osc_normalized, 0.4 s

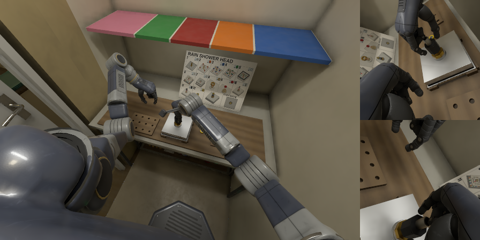R 514 219 121, 2 1 -100, 73 68 2, 27, tips 15 17 124, 14 76 125, 7 43 74, -10 41 66, -21 39 59. L 528 385 155, 0 0 -100, -31 95 0, 20, tips 15 -22 124, 15 -72 125, 6 -43 74, -10 -40 66, -21 -39 60. Camera 103 31 689, 56 23 -80, 39 -92 0

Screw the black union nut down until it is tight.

[0.013, -0.004, 0.005, -0.019, 0.025, 0.238, 0.42, 0.000, 0.000, 0.000, 0.000, 0.000, 0.000, -0.006, 0.005, 0.005, 0.000, 0.000, 0.000, 0.000, 0.000, 0.000, 0.000, 0.000, 0.000, 0.000, 0.000, 0.000, 0.59, 0.000, 0.000, 0.000, 0.000, 0.000, 0.000, 0.000, 0.000, 0.000, 0.000, 0.000, 0.000, 0.000, 0.000, 0.000]
